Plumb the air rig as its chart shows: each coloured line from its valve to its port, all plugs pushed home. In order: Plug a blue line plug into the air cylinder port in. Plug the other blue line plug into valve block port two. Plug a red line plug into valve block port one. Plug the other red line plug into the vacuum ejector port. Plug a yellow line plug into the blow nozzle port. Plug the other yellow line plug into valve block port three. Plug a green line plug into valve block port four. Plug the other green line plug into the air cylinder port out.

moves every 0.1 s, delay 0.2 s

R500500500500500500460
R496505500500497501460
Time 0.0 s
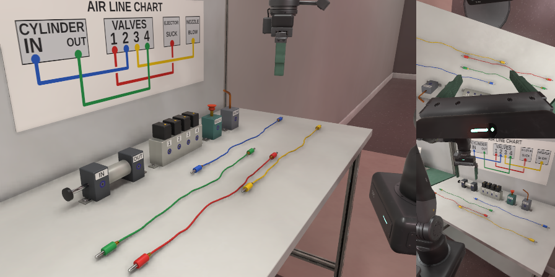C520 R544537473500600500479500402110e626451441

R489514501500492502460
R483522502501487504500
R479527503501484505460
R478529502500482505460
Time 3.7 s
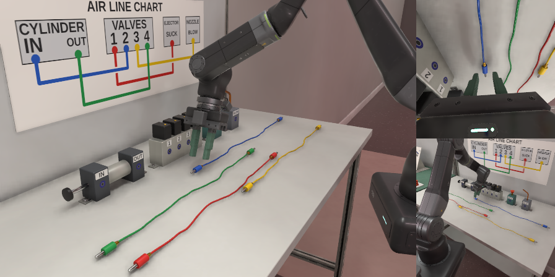C520 R494597479482594471584500446032e564478461

R500504500
R500504500
R500504500501501500500
R500504499
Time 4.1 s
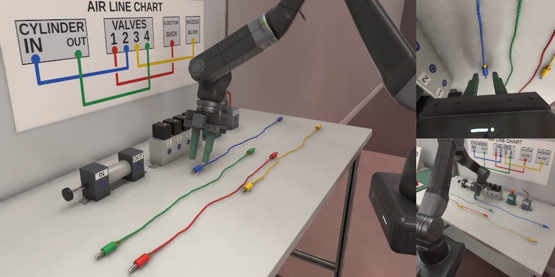C520 R494599479482594471584500446032e563479462

R501505499
R501505500
R501505500
R501505500
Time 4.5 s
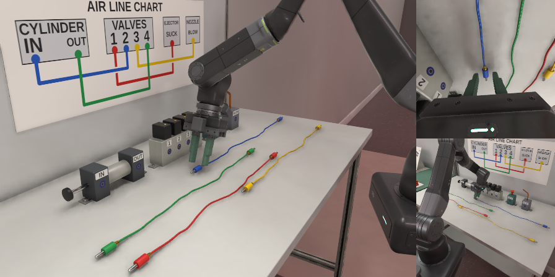C520 R494601478482594472583500445032e562480462

R501504499
R501504500
R501504500
R501503500
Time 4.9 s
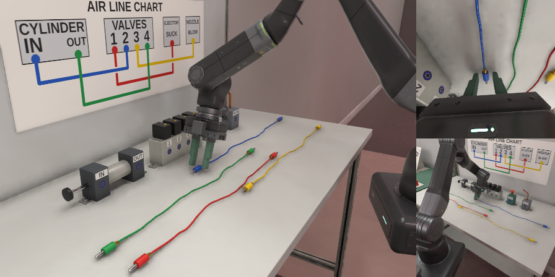C520 R494603478481594472583500445032e561481462

R500503499
R501503499
R501503499
R501502500
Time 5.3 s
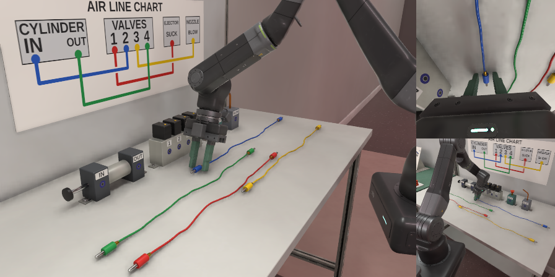C520 R494605478481594472583500445032e560482462

R501499500
hold
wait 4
R500499498
R499498497500500500468
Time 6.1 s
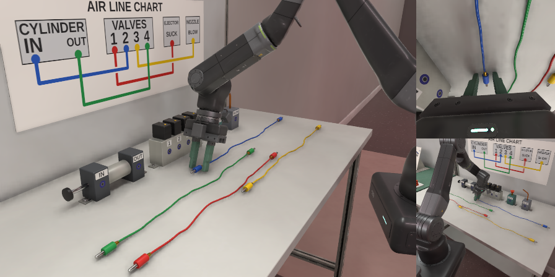C520 R494605479481594472583500445032e560482462

hold
R500499499
hold
hold
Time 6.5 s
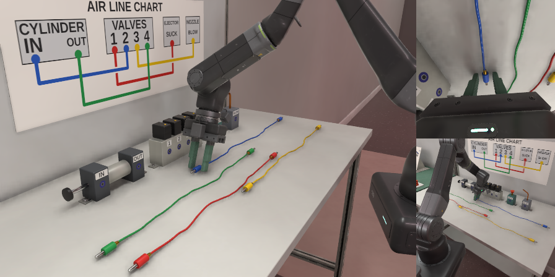C520 R493605478482594472583500445032e560482462

hold
hold
hold
R499489498500503501500
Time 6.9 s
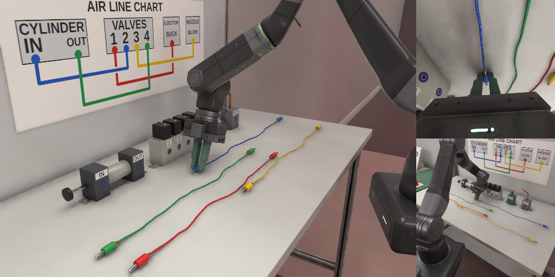C520 R493605478482594472583500445013e560482462

R497479495500508501500
R495473492500513500500
R492474489500517500500
R488477485500519500500
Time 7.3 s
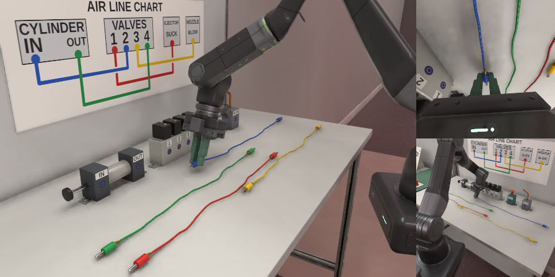C520 R492599477479594473579500438013e562479460

R486481482500519500500
R484487479500519500500
R483493477500519500500
R482498477500519501500
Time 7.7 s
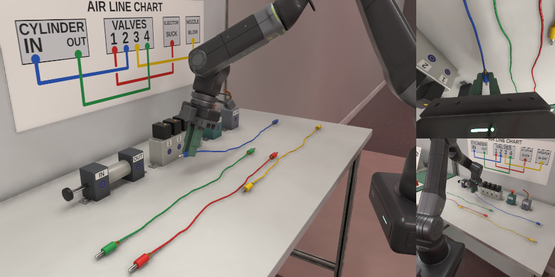C520 R486591470473594480559500419013e567474454

R481500477500519501500
R481500477500520500500
R481500477500520500500
R482501476500519501500
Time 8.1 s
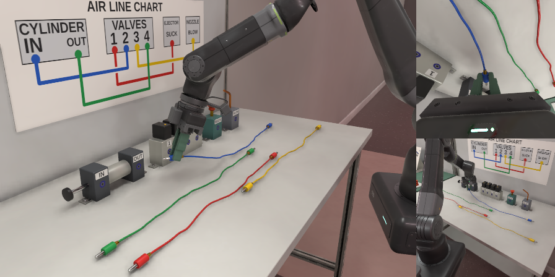C520 R478590460468594489533500406013e565474446

R482501477500519501500
R482500477500519500500
R482500477500520500500
R481500477500520501500
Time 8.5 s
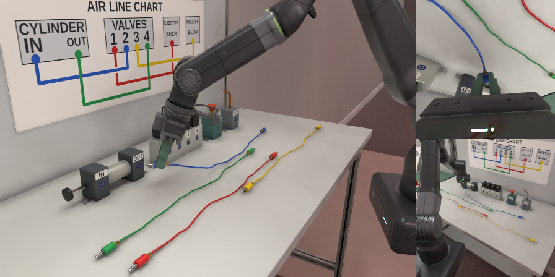C520 R470590450466594499505500400013e562477438

R481501477499519501500
R481502478499519500500
R480504480500519500500
R478507483500519501500
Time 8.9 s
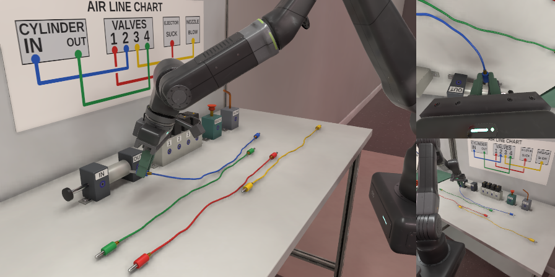C520 R461591440467594508476500403013e557482430

R478510488500519501500
R480511493500515500500
R483511497500509500500
R490506499
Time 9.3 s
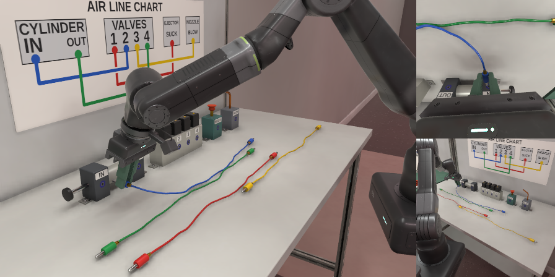C520 R452595434471594517450500413013e549491424

hold
hold
hold
hold
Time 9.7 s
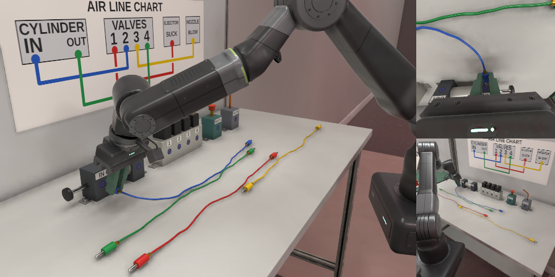C520 R448597433472594519446500416013e545497422

hold
R501499502
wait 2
R501499501500501500500
hold
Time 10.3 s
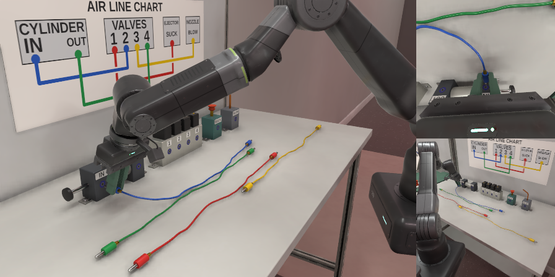C520 R448597433472594519446500416013e545497423

hold
R500499503
R498499506
R496499507
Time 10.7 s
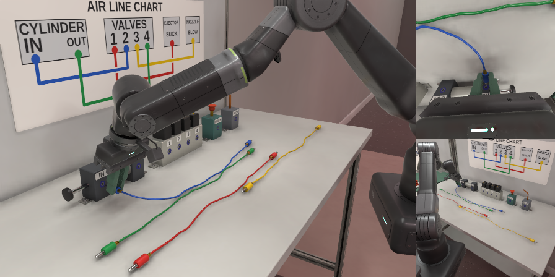C520 R448597433472594519445501416013e545497423

R495499506
R494498505
R494498505
R494498505
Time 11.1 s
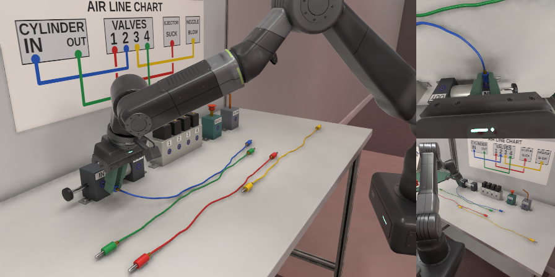C520 R446597436472594519445501416013e544499424

R493498506
R493498506
R493498506
R492498506
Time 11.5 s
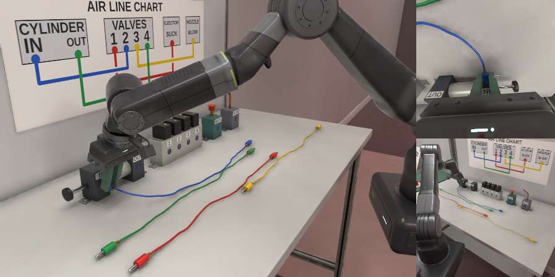C520 R443597437473594519445501416013e542501424

R491499507
hold
hold
R497499503
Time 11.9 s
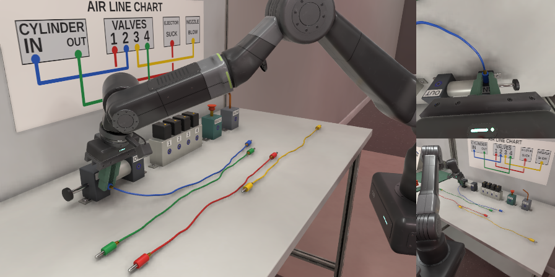C520 R442597438473595518445501416013e541503425

R500499501
R502498500
R503498500
hold
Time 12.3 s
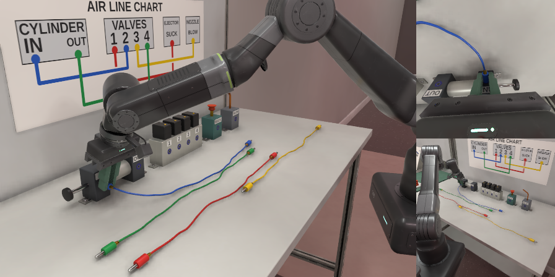C520 R442597438473594518445501416013e541503425

hold
R502498501500500500519
hold
R501498501
hold
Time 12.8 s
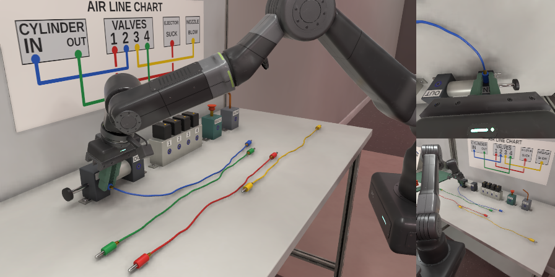C520 R442597438472594518446500416013e542502425

hold
hold
hold
hold
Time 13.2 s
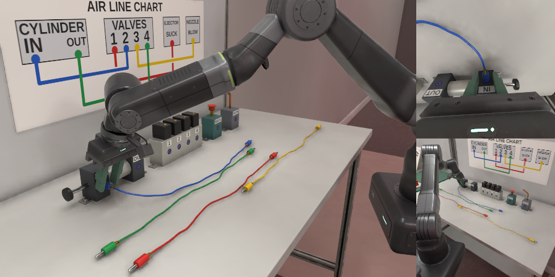C520 R442597438472594519446500416032e542502425

R507490498
R514481496500501500500
R523475501500506501500
R529477509500511500500
R534484522500515500500
R537493532500517500500
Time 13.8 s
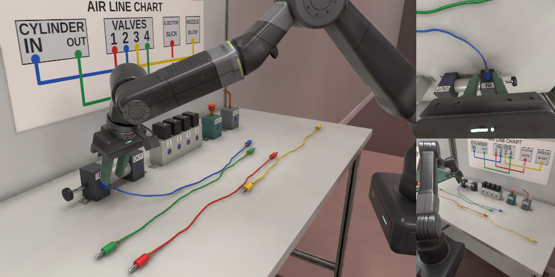C520 R447591437472594520443500418032e547495425

R538498539500518500500
R537500541500518500500
R537502542500518500500
R537502541500518500500
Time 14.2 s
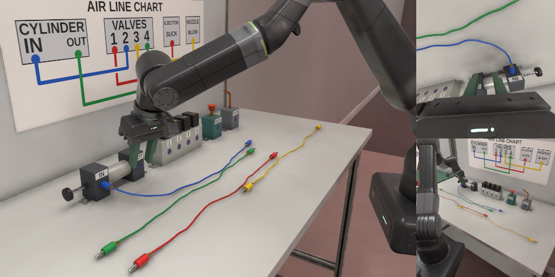C520 R462587449477594526425500434032e555484429

R538502541500519499500
R538502541500519499500
R537502541500518500500
R537501541500518500500
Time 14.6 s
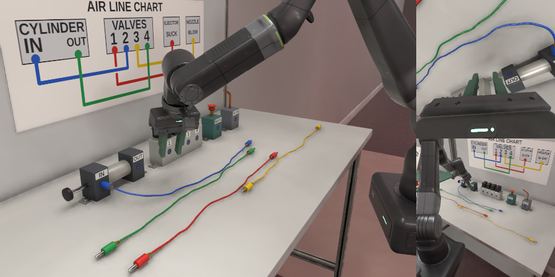C520 R478588467485594531410500457032e560478437

R538501541501518500500
R538502541501518500500
R537503541500518500500
R537502541500518499500
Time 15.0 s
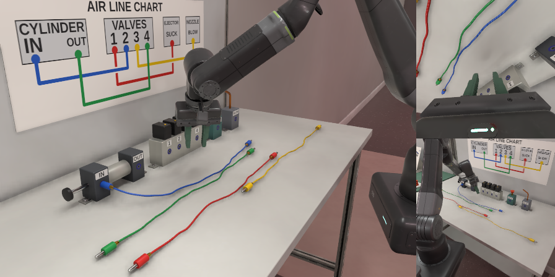C520 R494589484494594533401500483032e565474445

R537502540500518499500
R537502540501518500500
R537502540501518500500
R537502539500518500500
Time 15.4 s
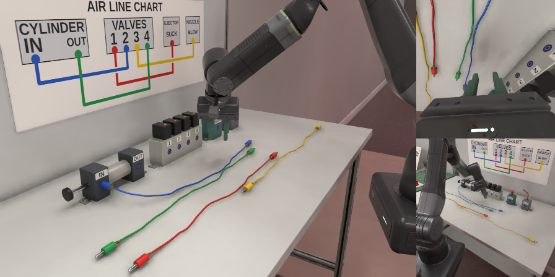C520 R510590502503594533400500510032e569473454

R534505537500517500500
R532509533501515499500
R525510525501511499500
R518509517500507500500
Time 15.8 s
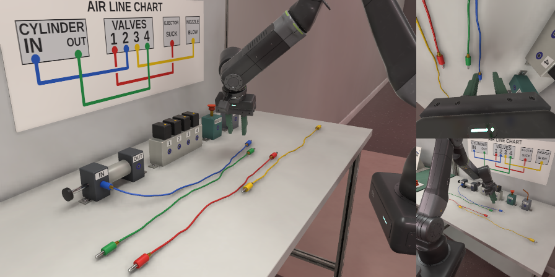C520 R525592519512594531407500536032e572472464

R510505509
hold
R501499499501500500500
hold
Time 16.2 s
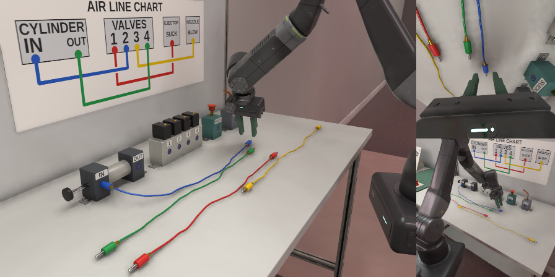C520 R533596527516594530411500547032e572474470

hold
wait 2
R500499499
R500499498
hold
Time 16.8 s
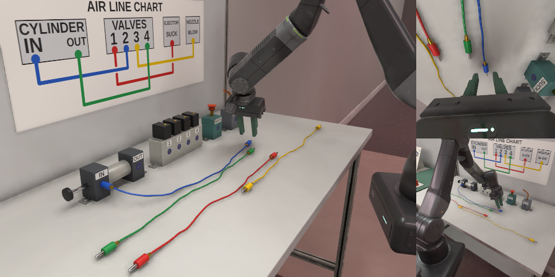C520 R533596527516594530411500547032e572474469

hold
hold
R501507501500499500500
R501514503500498500500
R502517503500498500500
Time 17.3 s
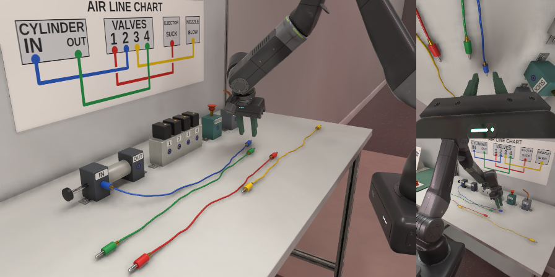C520 R533596527516594531411500546032e572474469

R502515501
R501512500500499500500
R501509499
R501504499
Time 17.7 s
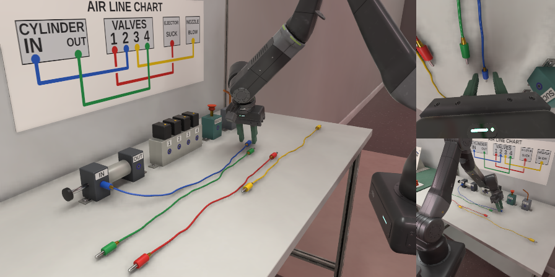C520 R533603528515594531410500544032e569477472

hold
hold
R501499499500500500468
hold
hold
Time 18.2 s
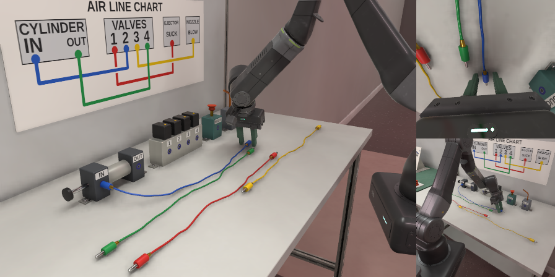C520 R533605528515594531410500544032e568479472

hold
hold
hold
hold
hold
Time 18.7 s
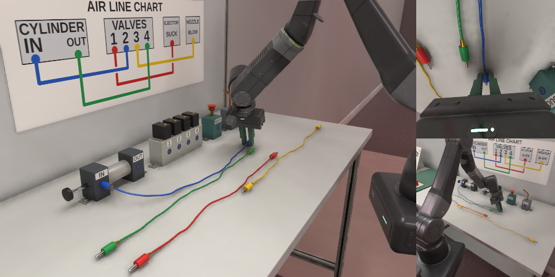C520 R533605528515594531410500544014e568478472

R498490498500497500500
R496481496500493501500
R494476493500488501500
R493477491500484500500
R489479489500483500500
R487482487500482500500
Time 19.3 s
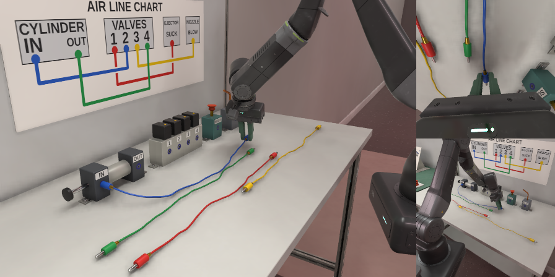C520 R532599527511594532406500535014e572475469

R484487485500482500500
R482491483500482500500
R481495482500482500500
R482498482500482500500
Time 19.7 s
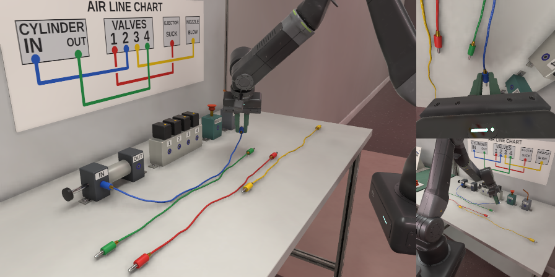C520 R526591522503594534400500509014e576470464

R482500481500482500500
R481500481500482500500
R480500482500482501500
R481500482500482501500
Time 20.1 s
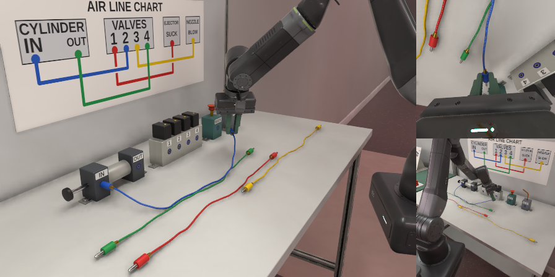C520 R517590514494594534402500482014e575470460

R482500482500482500500
R481500482500482500500
R481501482500482500500
R481501482499483501500
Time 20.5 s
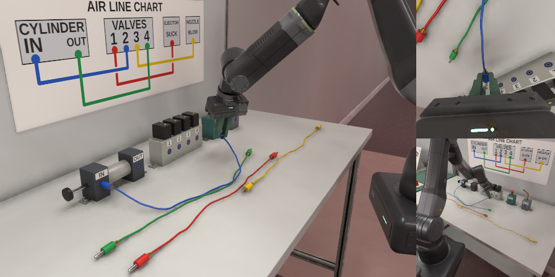C520 R509591506485594531410500456014e573470457

R480502484499483501500
R479504485500482500500
R478507488500482500500
R479509491500483500500
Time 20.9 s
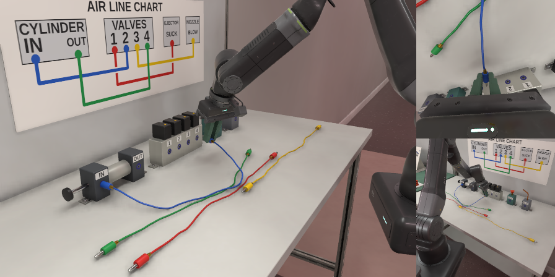C520 R500591499477594525425500434014e571471455

R481510495500487500500
R485510497500492500500
R492506499
R498501499500499501500
